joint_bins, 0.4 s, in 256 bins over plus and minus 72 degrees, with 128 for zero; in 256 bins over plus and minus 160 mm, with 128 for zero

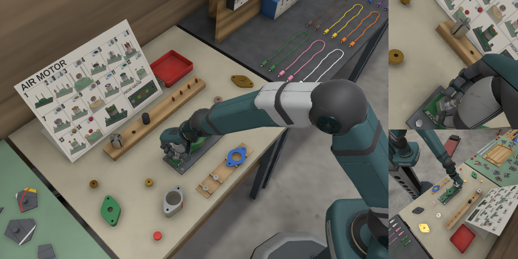R joints 33 35 103 11 2, 557 -308 55, -7 7 -99, 81 -57 -10, 25, tips 16 23 124, 21 63 125, 4 63 125. Torso joints 630. Base. Camera 514 238 964, -2 -58 -82, -100 3 0

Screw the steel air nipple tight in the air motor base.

124 144 91 183 67 114 128 125 128 128 136 128 128 135 128 128 128 128 128
